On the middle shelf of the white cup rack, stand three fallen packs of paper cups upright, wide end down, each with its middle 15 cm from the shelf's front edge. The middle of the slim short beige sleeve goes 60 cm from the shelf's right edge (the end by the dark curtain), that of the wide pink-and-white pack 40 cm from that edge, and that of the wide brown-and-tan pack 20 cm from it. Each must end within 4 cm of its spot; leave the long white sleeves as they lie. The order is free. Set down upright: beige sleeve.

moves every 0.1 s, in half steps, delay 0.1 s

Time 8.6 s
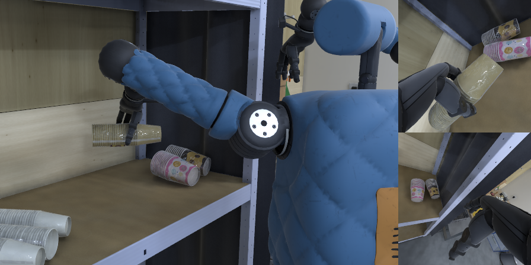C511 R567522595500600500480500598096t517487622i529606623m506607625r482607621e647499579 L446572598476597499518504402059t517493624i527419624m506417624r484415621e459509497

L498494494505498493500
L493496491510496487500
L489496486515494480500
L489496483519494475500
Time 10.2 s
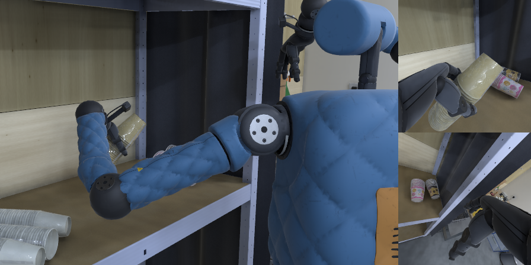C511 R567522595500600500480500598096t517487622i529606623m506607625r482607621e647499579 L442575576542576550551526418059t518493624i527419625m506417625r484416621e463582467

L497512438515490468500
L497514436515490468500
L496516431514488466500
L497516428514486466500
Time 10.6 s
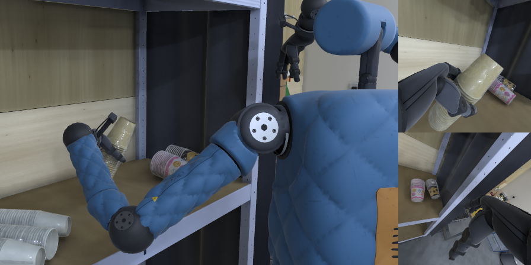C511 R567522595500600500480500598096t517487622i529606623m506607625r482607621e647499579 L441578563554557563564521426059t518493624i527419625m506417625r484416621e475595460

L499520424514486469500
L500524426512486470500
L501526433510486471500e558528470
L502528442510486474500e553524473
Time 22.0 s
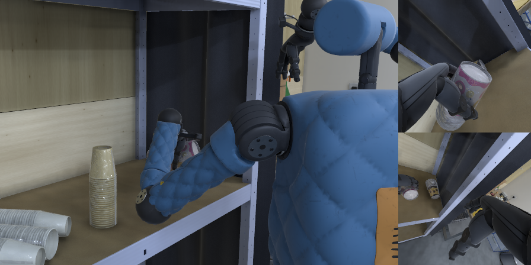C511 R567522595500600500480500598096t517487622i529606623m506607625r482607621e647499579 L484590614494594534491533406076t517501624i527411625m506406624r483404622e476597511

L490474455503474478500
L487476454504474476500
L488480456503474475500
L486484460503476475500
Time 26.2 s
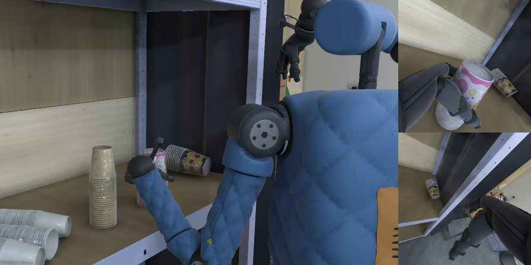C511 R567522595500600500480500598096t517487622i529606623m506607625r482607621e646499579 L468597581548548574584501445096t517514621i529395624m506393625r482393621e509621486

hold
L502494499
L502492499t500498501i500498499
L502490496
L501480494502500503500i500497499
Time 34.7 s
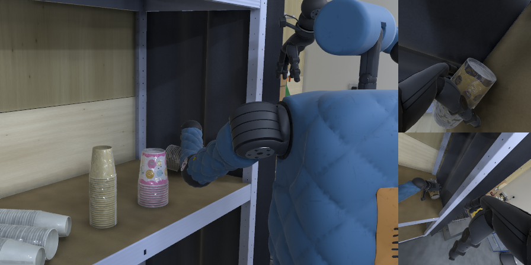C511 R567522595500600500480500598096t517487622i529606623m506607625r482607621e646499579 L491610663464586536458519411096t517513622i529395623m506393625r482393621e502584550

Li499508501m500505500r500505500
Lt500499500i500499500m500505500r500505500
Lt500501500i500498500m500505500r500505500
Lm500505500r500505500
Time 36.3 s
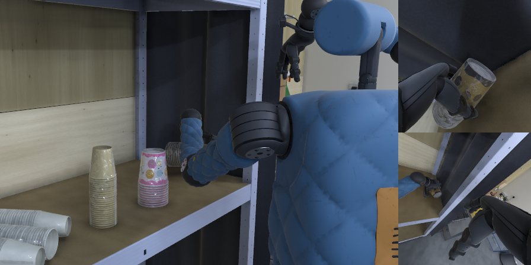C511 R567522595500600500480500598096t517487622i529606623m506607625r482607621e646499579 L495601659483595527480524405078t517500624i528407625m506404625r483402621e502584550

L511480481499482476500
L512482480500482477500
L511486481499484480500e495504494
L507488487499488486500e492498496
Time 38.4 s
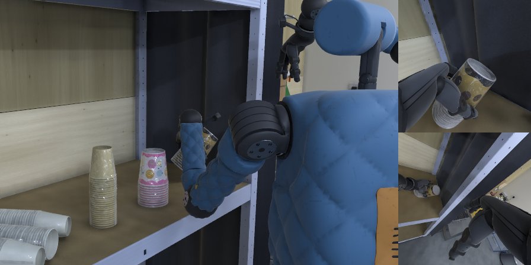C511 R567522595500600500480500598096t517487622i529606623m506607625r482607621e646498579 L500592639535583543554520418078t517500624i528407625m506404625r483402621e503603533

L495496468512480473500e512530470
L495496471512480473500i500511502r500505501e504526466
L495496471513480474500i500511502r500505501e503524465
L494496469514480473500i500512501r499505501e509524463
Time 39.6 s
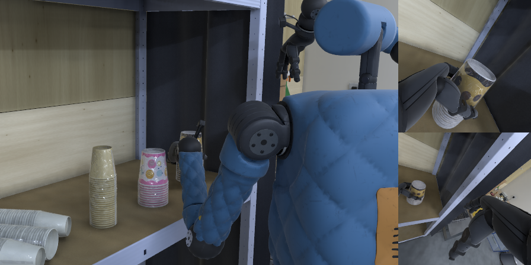C511 R567522595500600500480500598096t517487622i529606623m506607625r482607621e646499579 L495593624546541579587497450078t516500624i528407625m506404625r483401621e507617509

L502520496i500511501r499506501
L502520499500500500500i500511501r499506501
L502516499i500511502r499506501
L502506499i500511502r499506501
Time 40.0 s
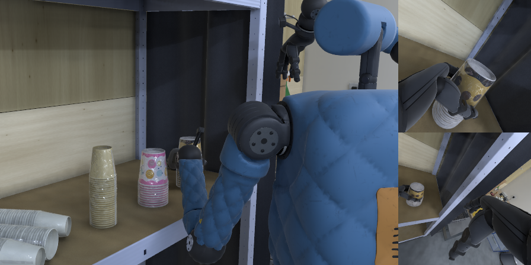C511 R567522595500600500480500598096t517487622i529606623m506607625r482607621e646499579 L495597624546540579587496451078t517500624i528407625m506404625r483402621e508618507

Li500512501r499505501
Li500513501r499505501
Lt500473500i500513501r499505501
Lt500479500i500509501m500508500r499504500
Lt500493500i500503500m500503500r500501500
Lt500501500i500499500m500499500r500499500
L502502499i500498500m500498500r500498500
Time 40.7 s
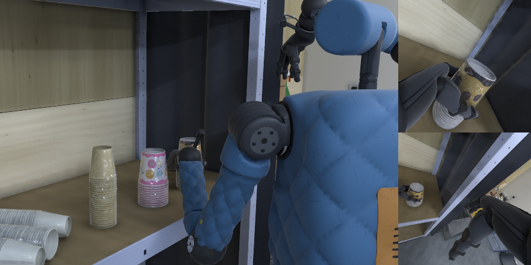C511 R567522595500600500480500598096t517487622i529606623m506607625r482607621e646499579 L495598623546540579587497451079t518501624i528407625m506404625r483402621e508618506

Lt500501501i500498501m500498500r500498500
Lt500500501i500498501m500498500r500498500
Lt500504500i500496500m500495500r500495500
Lt500507498i501493498m500490500r500495500
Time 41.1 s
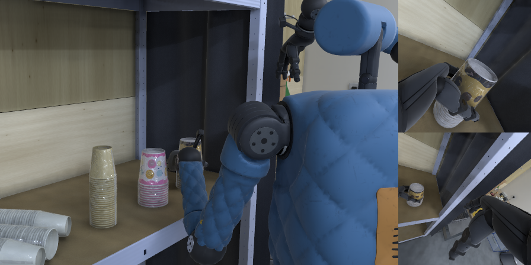C511 R567522595500600500480500598096t517487622i529606623m506607625r482607621e646499579 L495598624546540579587496451089t517506624i528400625m506400625r483399621e508618506

Lt500507498i501493498m500493500r500495500
Lt500506498i501494498
Lt500502499i500498499
Li500501500
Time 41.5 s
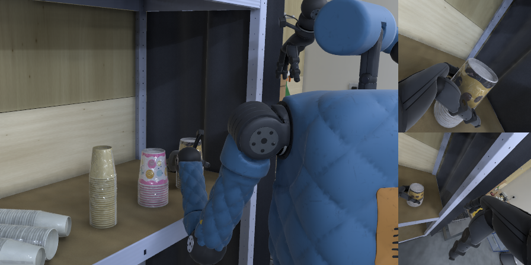C511 R567522595500600500480500598096t517487622i529606623m506607625r482607621e646499579 L495598624546540579587496451096t517514621i529392623m506393625r482393621e508618506

Lt500498501
hold
L502494499
L502492499
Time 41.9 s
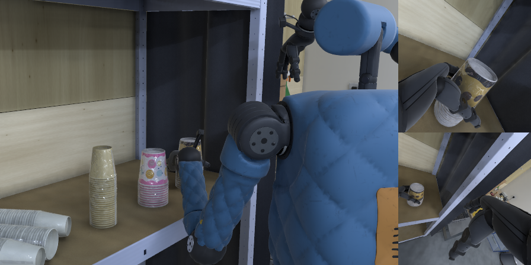C511 R567522595500600500480500598096t517487622i529606623m506607625r482607621e646499579 L495598624546540579587496451096t517513622i529394623m506393625r482393621e508618507

L502490496
L498480491503500500500
L495468484503498500500
L490454475
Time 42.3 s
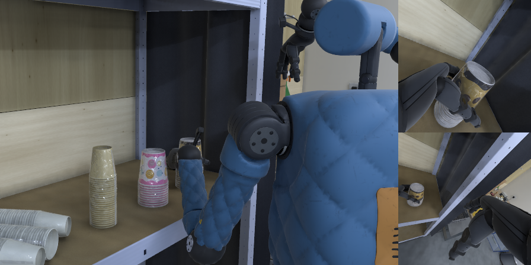C511 R567522595500600500480500598096t517487622i529606623m506607625r482607621e646499579 L494594622546539580587497451096t517513622i529394623m506393625r482393621e507618506

L487440467
L487424467
L491410469
L501398479e461468544
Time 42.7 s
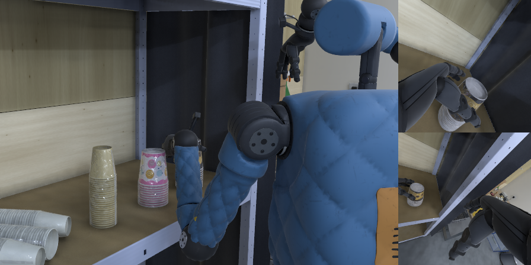C511 R567522595500600500480500598096t517487622i529606623m506607625r482607621e646499579 L491579615546539580588497452096t517513622i529394623m506393625r482393621e501615509

L508392488
L523392497
L534394501
L543398489
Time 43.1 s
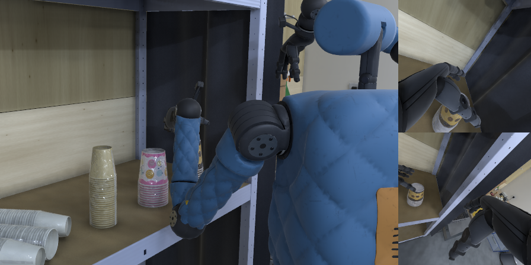C511 R567522595500600500480500598096t517487622i529606623m506607625r482607621e646499579 L495556614545539580588496452096t517513622i529394623m506393625r482393621e496605525

L543406471
L532430459
L516456459
L504478473
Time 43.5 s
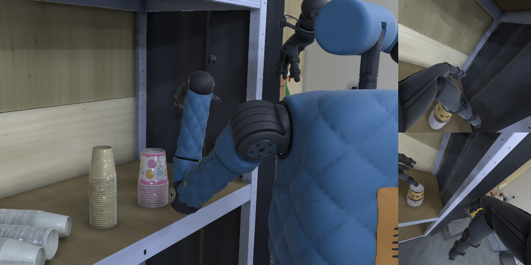C511 R567522595500600500480500598096t517487622i529606623m506607625r482607621e646499579 L501541607545539580588497452096t517513622i529394623m506393625r482393621e494596535

hold
hold
hold
hold
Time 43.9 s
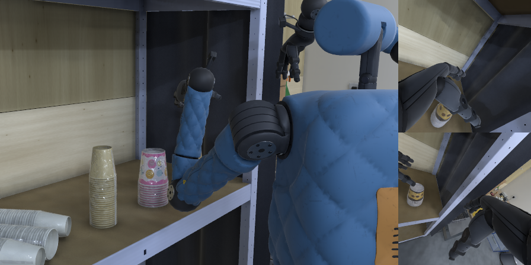C511 R567522595500600500480500598096t517487622i529606623m506607625r482607621e646499579 L501540606546539580587496452096t517513622i529394623m506393625r482393621e493596535

hold
hold
hold
hold
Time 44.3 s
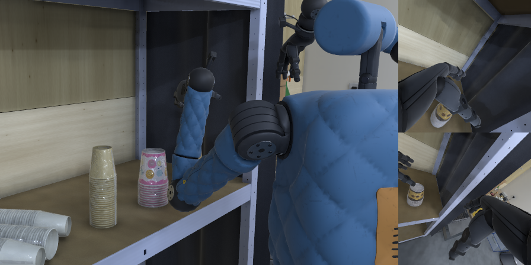C511 R567522595500600500480500598096t517487622i529606623m506607625r482607621e647499579 L501540606546539580587497452096t517513622i529394623m506393625r482393621e493596535

hold
hold
hold
hold
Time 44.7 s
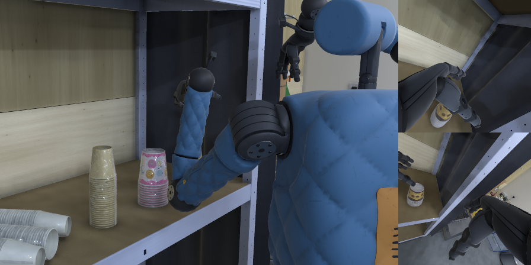C511 R567522595500600500480500598096t517487622i529606623m506607625r482607621e647499579 L501540606546539580587497452096t517513622i529394623m506393625r482393621e493596535

done
